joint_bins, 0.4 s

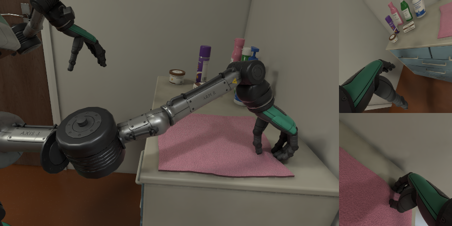R joints 130 62 -81 51 63 -77 30, 681 -622 169, 1 1 -100, 72 -69 0, 26, tips 15 26 124, 21 66 125, 4 67 125, -12 67 122, -27 69 109. L joints 133 14 -62 102 71 -115 79, 514 -40 264, 0 0 -100, -100 0 0, 96, tips 15 12 123, 21 -106 124, 4 -106 125, -13 -107 122, -28 -104 102. Torso joints 27. Camera 125 -802 494, 66 62 -43, 71 -70 8

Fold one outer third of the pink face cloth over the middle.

127 133 128 137 128 126 132 33 128 132 128 128 123 128 128 123 128 128 122 128 128 123 128 128 128 128 128 128 128 128 255 128 128 128 128 128 128 128 128 128 128 128 128 128 128 128 128
